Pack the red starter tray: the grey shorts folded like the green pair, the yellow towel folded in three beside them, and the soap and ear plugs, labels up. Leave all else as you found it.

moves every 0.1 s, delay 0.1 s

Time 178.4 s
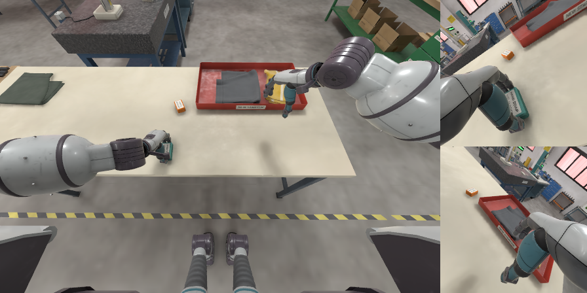C563 R562611354500600500461500592100t521497653i530618655m506618654e661573259 L441653326500600501504501400079t522491653i530392655m506391655e339563260 E500562

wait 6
L500494502
L501487504
L501482506
L501480507
L502480510
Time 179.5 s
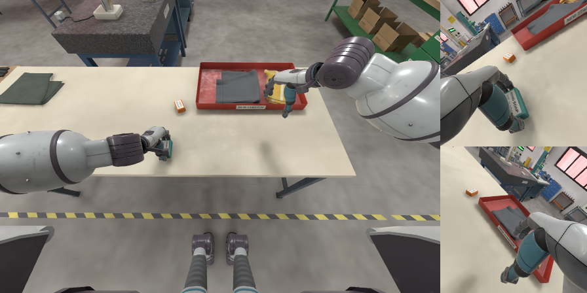C563 R562611354500600500461500592100t521497653i530618655m506618654e661573259 L441647328500600501504501400079t521492654i530392655m506392655e338562260 E500562

L503481513
L506483517e504495514
L509483522500501501500
L513483527
L517483531500501500500
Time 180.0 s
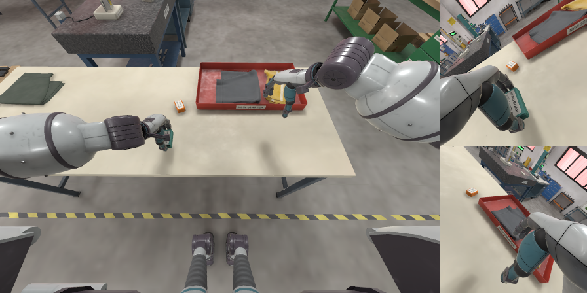C563 R562611354500600500461500592100t521497653i530618655m506618654e661573259 L445638336500600501504501400079t521492654i530392655m506392655e340560265 E500562

L520485536
L521487538e518504535
L521491539501501500500e520504535
L520494540e520504533
L521496541501501500500e522506533
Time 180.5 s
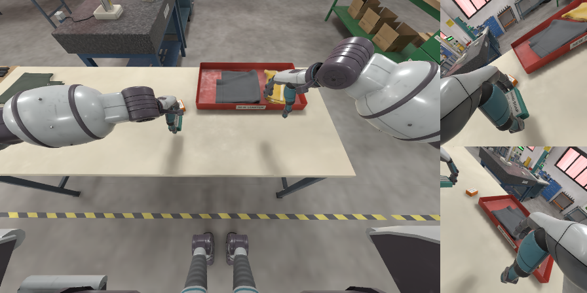C563 R562611354500600500461500592100t521497653i530618655m506618654e661573259 L455632355500600501502501400079t521492654i530392655m506392655e349562281 E500562

L522495543e525505534
L524497544500501500500e526505534
L524497545e528504533
L524498546501501500500e529504531
L523497548e529503530
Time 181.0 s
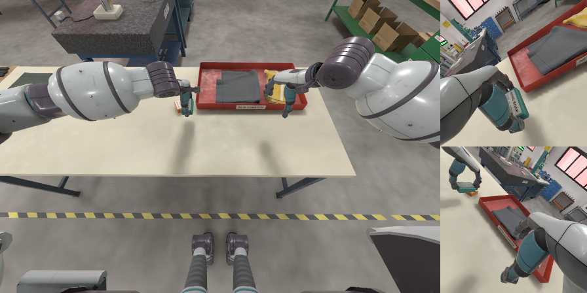C563 R562611354500600500461500592100t521497653i530618655m506618654e661573259 L468630377500600500501500400079t521492654i530392655m506392655e362564299 E500562

L522498548501501500500e530502529
L520498548501501500500e530502527
L518497548502501500500e529500525
L516499548501501500500e529501523
L513500548501501500500e529501521
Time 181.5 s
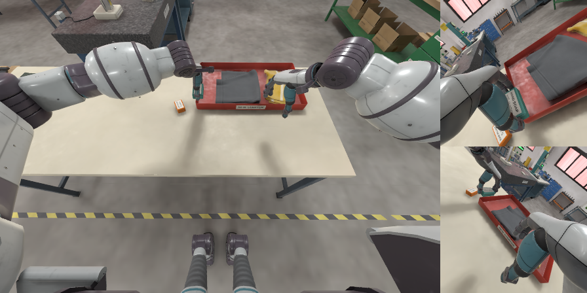C563 R562611354500600500461500592100t521497653i530618655m506618654e661573259 L479629402500600500499500400079t521492654i530392655m506392655e379565313 E500562

L511501549e530500520
L509503549502501500500e530500519
L509504549e532501519
L508505547e532501517
L506506544501501500500e532502516
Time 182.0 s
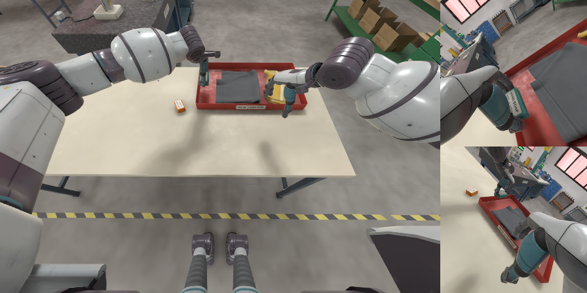C563 R562611354500600500461500592100t521497653i530618655m506618654e661573259 L485631427500600500497500400079t521492654i530392655m506392655e396565324 E500562

L504507540e530502513
L503508535e528503511
L503508529502500500500e525503509
L501510524e522504507
L500515520e519506505
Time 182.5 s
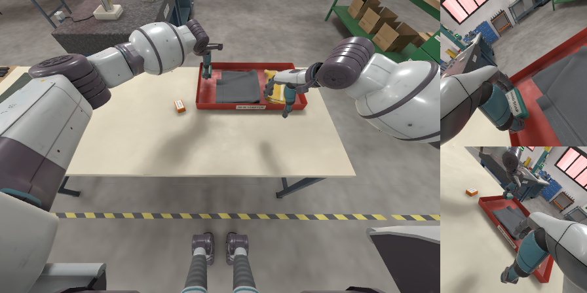C563 R562611354500600500461500592100t521497653i530618655m506618654e661573259 L488635445500600500496500400079t521492654i530392655m506392655e412566331 E500562

L500519517e518508504
L500523513e517510502
L499521511
L500518509
L500516506
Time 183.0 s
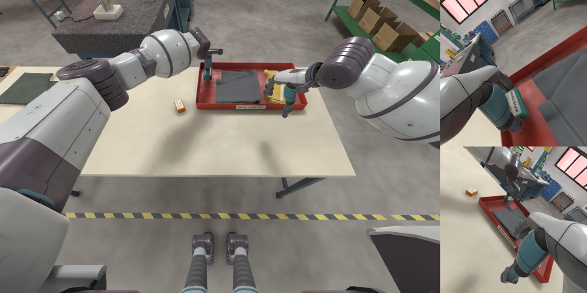C563 R562611354500600500461500592100t521497653i530618655m506618654e661573259 L489644453500600500496500400079t521492654i530392655m506392655e422569332 E500562

L501509503
hold
hold
L499500500
hold
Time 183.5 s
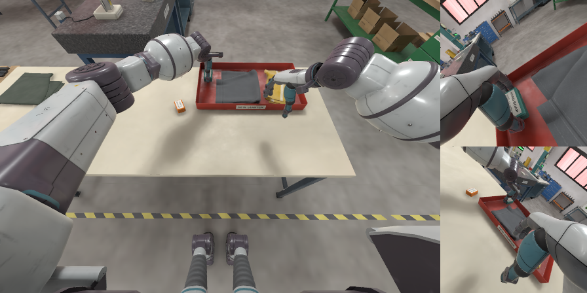C563 R562611354500600500461500592100t521497653i530618655m506618654e661573259 L489648454500600501496501400079t521492654i530392655m506392655e426572333 E500562

L500501500
L500502500
L500503500
L500503500
L500502500
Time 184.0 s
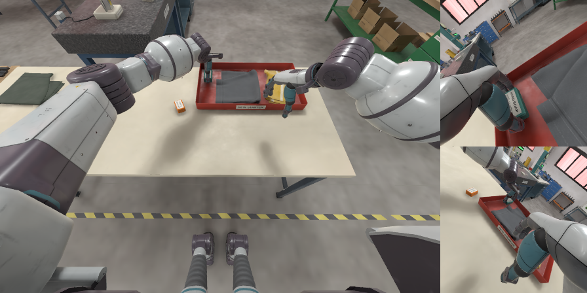C563 R562611354500600500461500592100t521497653i530618655m506618654e661573259 L489649454500600501497501400079t521492654i530392655m506392655e426572332 E500562

L500502500
L500502500
L501503500
L500503500
L500503500
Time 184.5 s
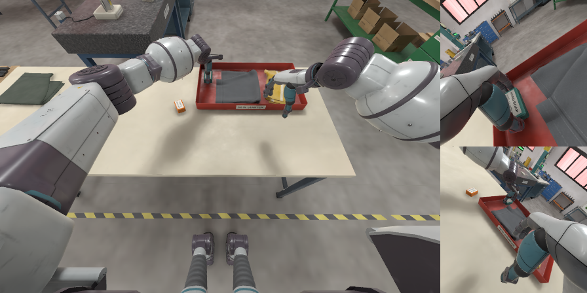C563 R562611354500600500461500592100t521497653i530618655m506618654e661573259 L489651454500600501497501400079t521492654i530392655m506392655e426573332 E500562

L500502500
L501503500
L500503500
L500503499
L500499500
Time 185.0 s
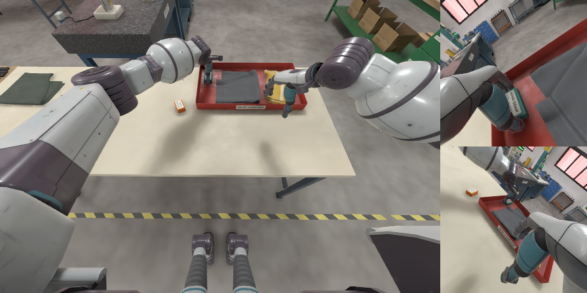C563 R562611354500600500461500592100t521497653i530618655m506618654e661573259 L489652454500600501497501400079t521491654i530392655m506392655e427574332 E500562

hold
hold
L500500500
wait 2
Lt501493500i500504500m500503500
Lt501500500i500501500m500501500
Lt500501500i500499500m500499500
hold
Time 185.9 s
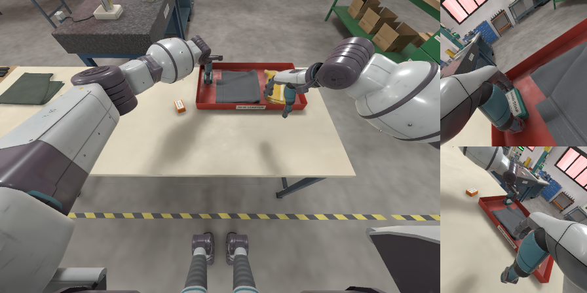C563 R562611354500600500461500592100t521497653i530618655m506618654e661573259 L489651454500600501497501400081t521493653i530392655m506391655e427574332 E500562

Lt499500500i500499500m500498500
Lt500501500i500498500
Lt500505500i500494500m500495500
Lt500509500i500492500m500493500
Lt500507500i500495500
Lt500503500
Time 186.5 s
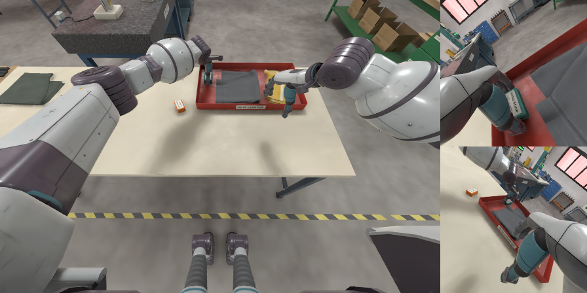C563 R562611354500600500461500592100t521497653i530618655m506618654e661573259 L489651454500600501497501400095t521500653i530384655m506385655e427574332 E500562

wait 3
Li500499500
hold
hold
L501495500
L501490500
L500485500
L500483499
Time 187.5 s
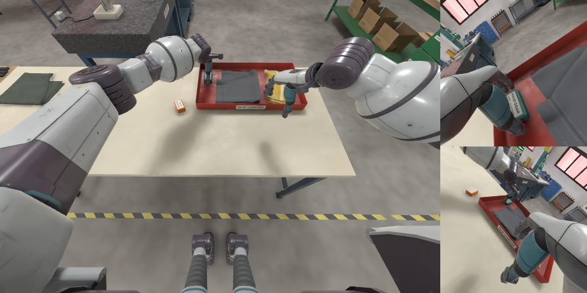C563 R562611354500600500461500592100t521497653i530618655m506618654e661573259 L489649454500600501497501400098t521501653i530383655m506383655e426573332 E500562

L500481500
L500481499
L498483497
L496484494
L492483487500499500500e478491496
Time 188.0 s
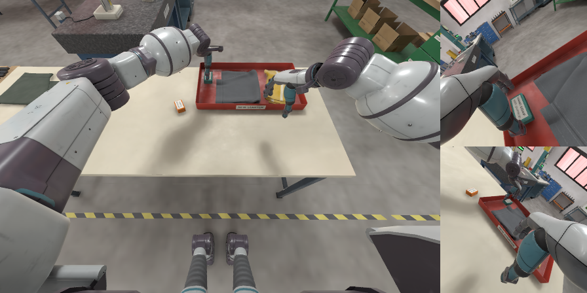C563 R562611354500600500461500592100t521497653i530618655m506618654e661573259 L489640453500600501497501400098t521501653i530383655m506383655e423569333 E500562

L487483480500497500500e469491493
L482485473499496500500e463493489
L480491468499496500500e462497486
L480495468499496500500e464498485
L481499469499495499500e468500485
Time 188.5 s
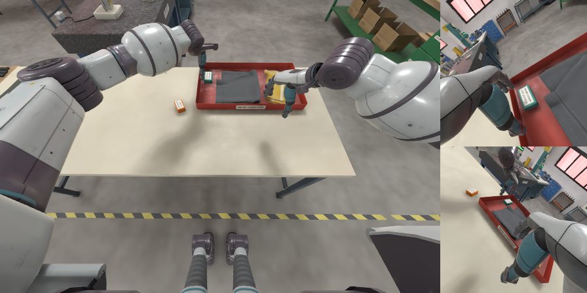C563 R562611354500600500461500592100t521497653i530618655m506618654e661573259 L481632442500600502502502400098t521501653i530383655m506383655e407566329 E500562

L481502469498495499500e470502485
L480501469499495500500e471501484
L480501469499495500500e472500483
L479501468499495500500e473500483
L479502468498495500500e474501483
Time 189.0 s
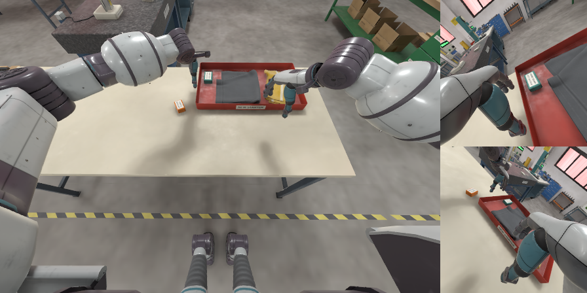C563 R562611354500600500461500592100t521497653i530618655m506618654e661573259 L470632426500600502511502401098t521501653i530383655m506383655e390567321 E500562

L480503469499494500500e476501483
L481502471499494500500
L482502472499495500500
L484503473499495500500
L486503475499495500500
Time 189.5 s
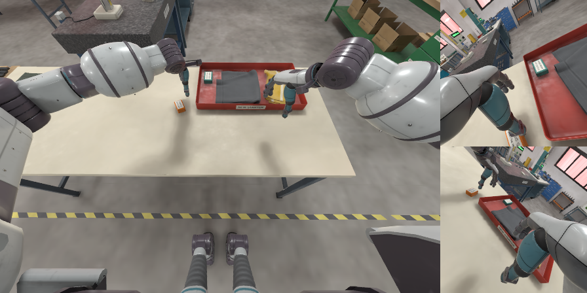C563 R562611354500600500461500592100t521497653i530618655m506618654e661573259 L460633411500600502521502402098t521501653i530383655m506383655e377567311 E500562

L488505478499495500500
L489508480499495500500e489499490
L491511482499496500500
L491512484499496501500
L493514485
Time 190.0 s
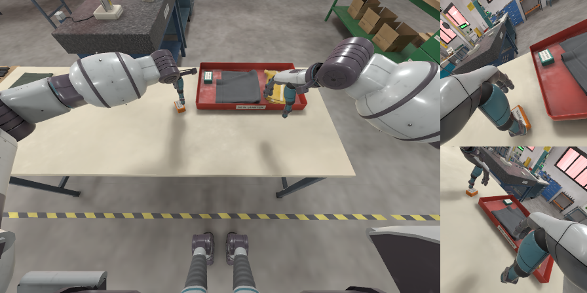C563 R562611354500600500461500592100t521497653i530618655m506618654e661573259 L454636400500600501529501404098t521501653i530383655m506383655e370568305 E500562

L494512488499498500500
L495510491
L497509492500500500500
L498505495
hold
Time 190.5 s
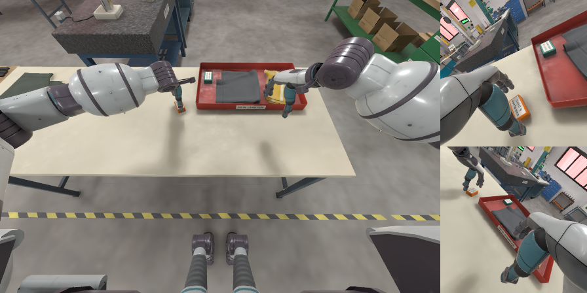C563 R562611354500600500461500592100t521497653i530618655m506618654e661573259 L451642395500600501531501405098t521501653i530383655m506383655e367570301 E500562

hold
hold
L499502502500499500500m500501500
L498504503500497500500t500496500i500503500m500505500
L497507504500497500500
L497508504500497500500
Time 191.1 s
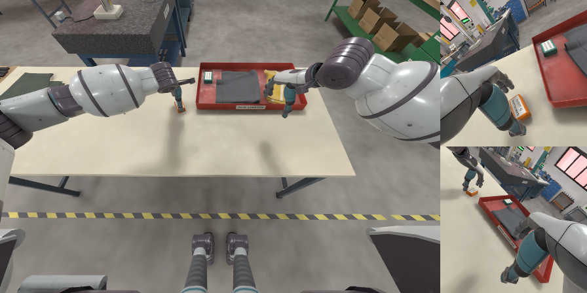C563 R562611354500600500461500592100t521497653i530618655m506618654e661573259 L450643395500600501533501406097t521500654i530383655m506384655e367571301 E500562

L497509503500496500500t500498500i500503500
L498510502500496500500t500498500i500501500
L499511501t500501500i500499500
L500511500500498500500t500500499i500501500e503502502
L500511500t500496500i500502500m500502500
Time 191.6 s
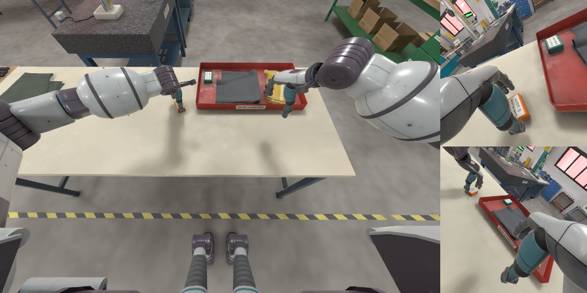C563 R562611354500600500461500592100t521497653i530618655m506618654e661573259 L449648397500600501538500408089t521496654i530386655m506388655e369574302 E500562

L500510500t500490500i500506500m500504499
L500509499t500501500i500500499m500500499
L500506500i500499500m500498500
L500504500i500498500
Lt500502500
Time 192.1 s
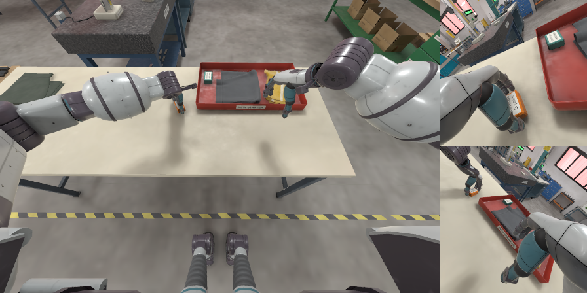C563 R562611354500600500461500592100t521497653i530618655m506618654e661573259 L449652397500600501540501408085t521494653i530388655m506389654e370575302 E500562

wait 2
Lt500496500i500502500m500503500
Lt500493500i500506500m500507500
Lt500490500i500509500m500510500
Lt500489500i500510500m500511500
Lt500489500i500511500m500511500
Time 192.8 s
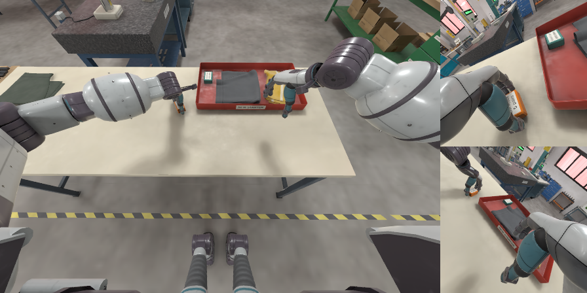C563 R562611354500600500461500592100t521497653i530618655m506618654e661573259 L449653397500600501539501408076t521490653i530393655m506394655e370575302 E500562

Lt500497500i500506500m500501500
Li500499500
Lt500494499i500500499m500500499
Lt501491499i500502499m500502499
Lt500493500i500504500
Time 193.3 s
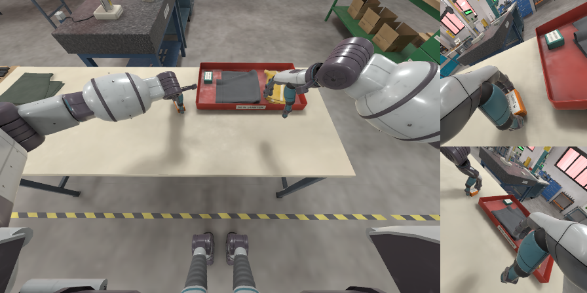C563 R562611354500600500461500592100t521497653i530618655m506618654e661573259 L449653397500600501539501408067t521485653i530398655m506398655e370575302 E500562

Lt500491500i500507500m500506500
hold
hold
Lm500505499
hold
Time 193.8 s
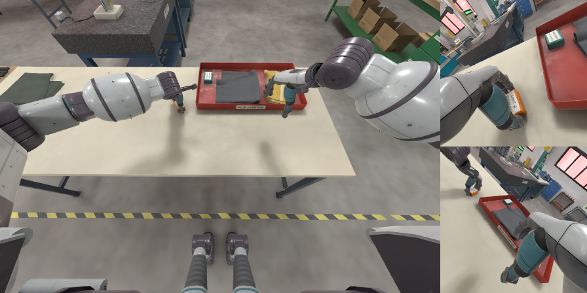C563 R562611354500600500461500592100t521497653i530618655m506618654e661573259 L449653397500600501539501408066t521485653i530399655m506399655e370575302 E500562

hold
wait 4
L500495500
L500490500
L501485501500501500500
L501484501500502501500
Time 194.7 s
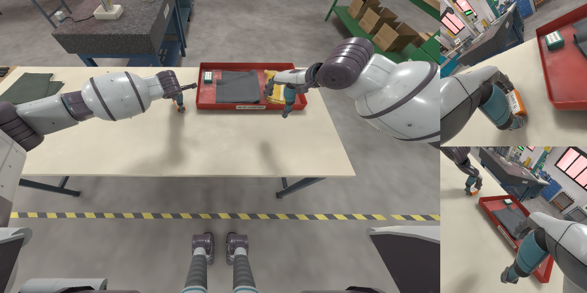C563 R562611354500600500461500592100t521497653i530618655m506618654e661573259 L449651396500600501539501408066t521485653i530399655m506399655e370575302 E500562

L502482502500504501500
L504481502500505500500e496489502
L506481503500505500500e498489503
L508483505500506500500e501491504
L515483510500507500500e506493508
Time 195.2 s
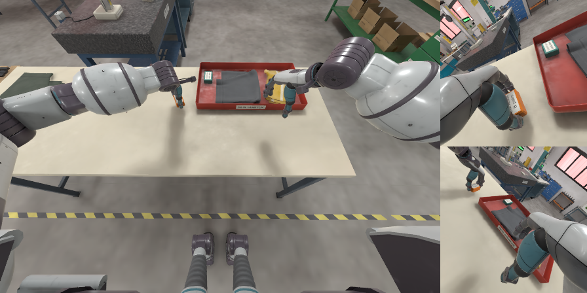C563 R562611354500600500461500592100t521497653i530618655m506618654e661573259 L451642397499600501533501406066t521485653i530399655m506399655e368570303 E500562

L521486512499507500500e511495513
L527487515500507500500e515497517
L529489517500507499500e518497518
L530494517500507500500
L529497517501508500500
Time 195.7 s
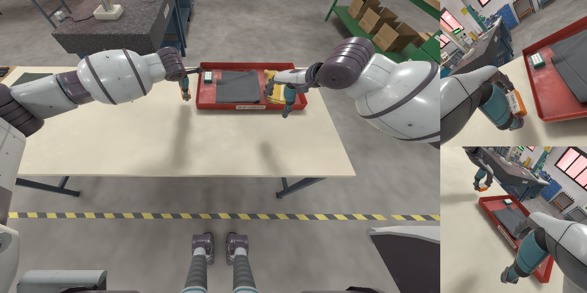C563 R562611354500600500461500592100t521497653i530618655m506618654e661573259 L462635403500600500521500402066t521485653i530399655m506399655e375568309 E500562

L530502517501508500500
L530505517500507500500
L529506517500507499500e523502515
L526507515501507499500e520501513
L520507512501507500500
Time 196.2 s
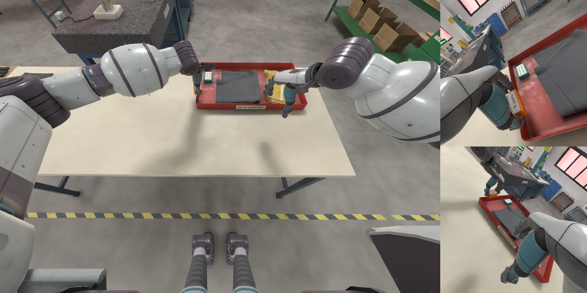C563 R562611354500600500461500592100t521497653i530618655m506618654e661573259 L478636412500600500508500400066t521485653i530399655m506399655e387569318 E500562

L515510508501506500500
L509512507501505500500
L507515505500505499500
L505517503
L503517502
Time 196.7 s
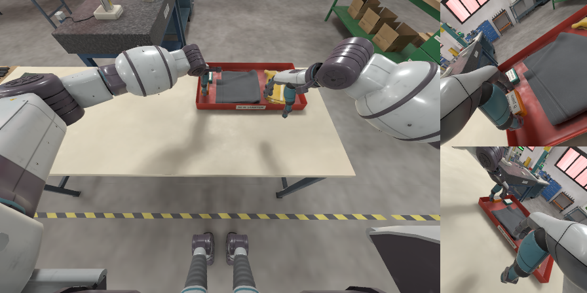C563 R562611354500600500461500592100t521497653i530618655m506618654e661573259 L486641417500600500497500400066t521485653i530399655m506399655e393571321 E500562

L502515501501500500500
L501512501
L501507500
L500503500
hold
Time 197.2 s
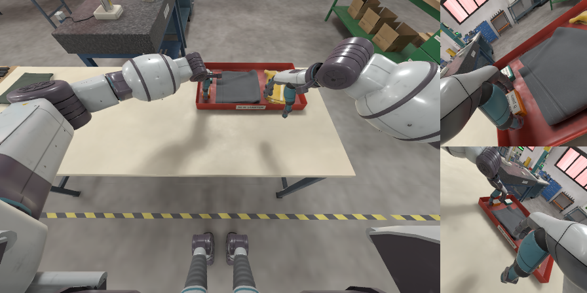C563 R562611354500600500461500592100t521497653i530618655m506618654e661573259 L487648417500600501496501400066t521485653i530399655m506399655e395575320 E500562

hold
L500500500
L500501500
L500502500
L500503500
L500503500e501498502
L500503500
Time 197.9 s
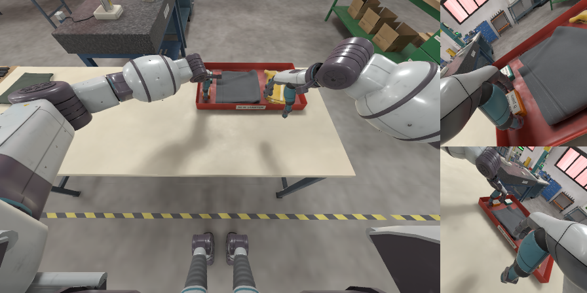C563 R562611354500600500461500592100t521497653i530618655m506618654e661573259 L486649417500600501496501400066t521485653i530399655m506399655e395576320 E500562

L500502501
L500503500
L500503500
L500503500
L500503500
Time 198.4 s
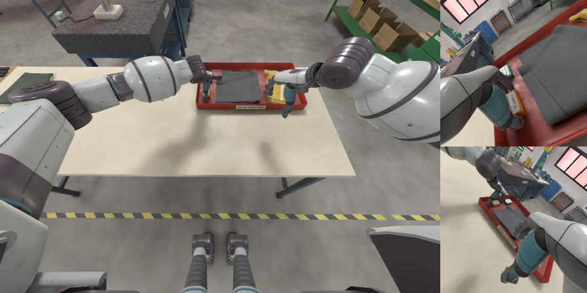C563 R562611354500600500461500592100t521497653i530618655m506618654e661573259 L486651417500600501496501400066t521485653i530399655m506399655e395576320 E500562

L500503500
L500503500
L500502500
L500500500
hold
hold
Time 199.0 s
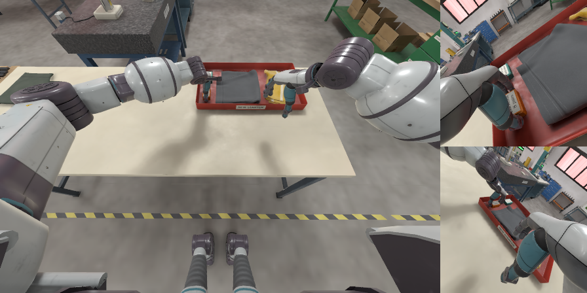C563 R562611354500600500461500592100t521497653i530618655m506618654e661573259 L487652417500600501496501400066t521485653i530399655m506399655e396576320 E500562

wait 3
Lt499490499
Lt500495500i500502500m500502500
Lt500501500i500499500m500499500
hold
Lt500501500i500499500m500499500
Lt500501500i500499500m500499500
Lt500502500i500498500m500498500
Lt500505500i500495500m500495500
Lt500508500i500492500m500492500
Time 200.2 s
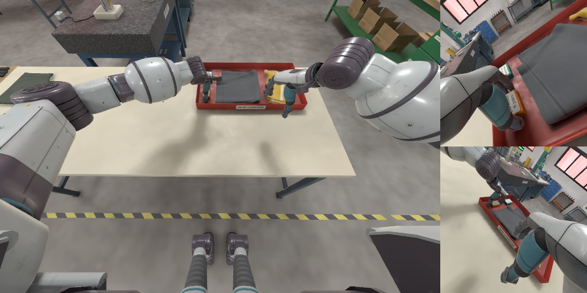C563 R562611354500600500461500592100t521497653i530618655m506618654e661573259 L487652417500600501496501400071t521488653i530397655m506397655e396576320 E500562

Lt500506500
hold
hold
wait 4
L500494500
L500488500
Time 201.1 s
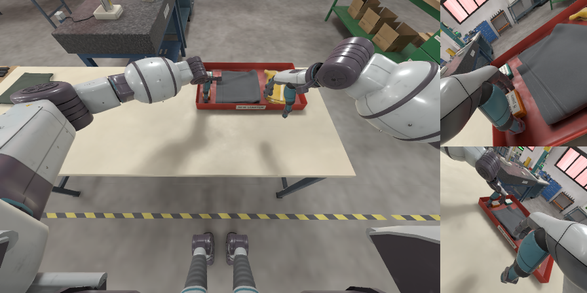C563 R562611354500600500461500592100t521497653i530618655m506618654e661573259 L487652417500600501496501400085t521495653i530389655m506389655e396576320 E500562

L500482500
L500480500
L500477500
L500474499e495486502
L498471496e492483501
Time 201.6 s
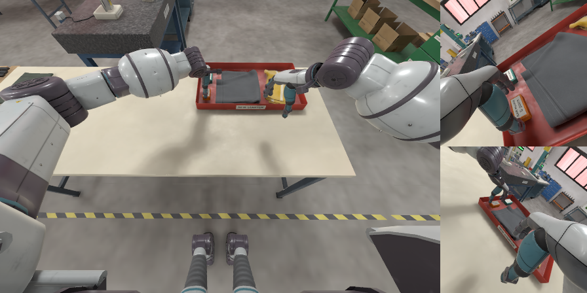C563 R562611354500600500461500592100t521497653i530618655m506618654e661573259 L487642417500600501496501400085t521495653i530389655m506389655e394573321 E500562

L495468491
L491468484499500500500
L488467479
L485471475
L485477473e476486487
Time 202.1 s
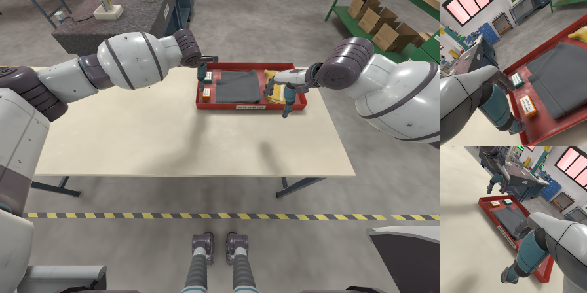C563 R562611354500600500461500592100t521497653i530618655m506618654e661573259 L482625410500600501496501400085t521495653i530389655m506389655e387565319 E500562

L484481472
L484482472499501500500
L482485469
L481487467
L479488466e474490478
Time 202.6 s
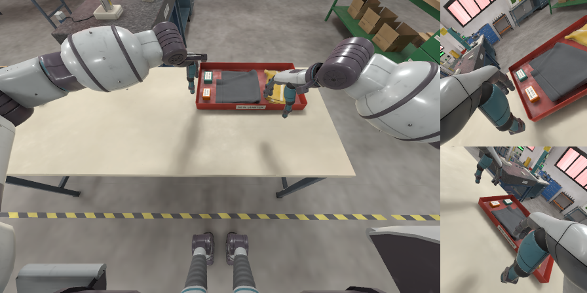C563 R562611354500600500461500592100t521497653i530618655m506618654e661573258 L473616395500600501495501400085t521495653i530389655m506389655e373560311 E500562

L479489466
L479490466
L479491466
L479493467498500500500
L480495467e478491474
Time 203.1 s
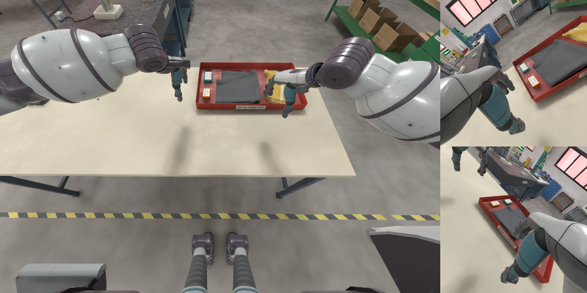C563 R562611354500600500461500592100t521497653i530618655m506618654e661573258 L462610378500600502495502400085t521495653i530389655m506389655e360556298 E500562

L481497469e480491474
L482497471e481492474
L484498474
L486500477
L488500482
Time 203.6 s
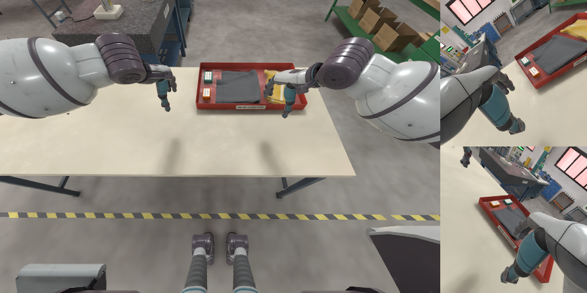C563 R562611354500600500461500592100t521497653i530618655m506618654e661573259 L453608363500600501495501400085t521495653i530389655m506389655e349553285 E500562

L490500486
L494500492
hold
hold
L501500500
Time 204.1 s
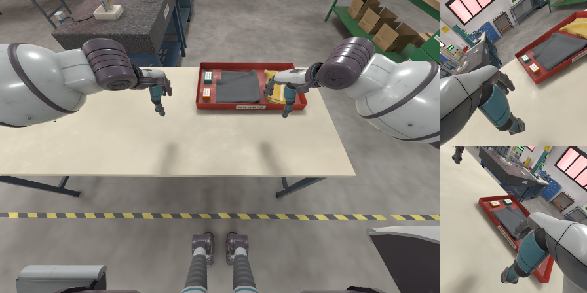C563 R562611354500600500461500592100t521497653i530618655m506618654e661573259 L449608358500600500495500400085t521495653i530389655m506389655e345552279 E500562

hold
hold
hold
hold
hold
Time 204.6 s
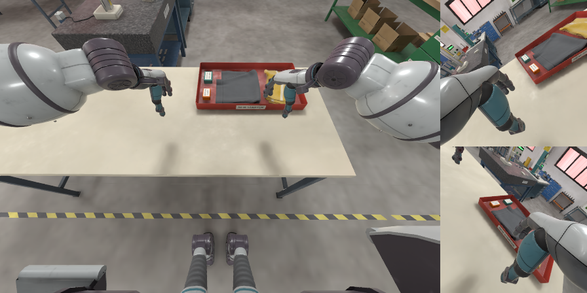C563 R562611354500600500461500592100t521497653i530618655m506618654e661573259 L450608358500600500495500400085t521495653i530389655m506389655e345552279 E500562

hold
hold
hold
hold
hold
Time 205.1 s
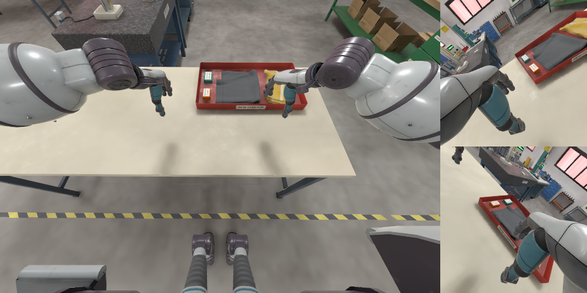C563 R562611354500600500461500592100t521497653i530618655m506618654e661573259 L450608358500600500495500400085t521495653i530389655m506389655e345552279 E500562

done
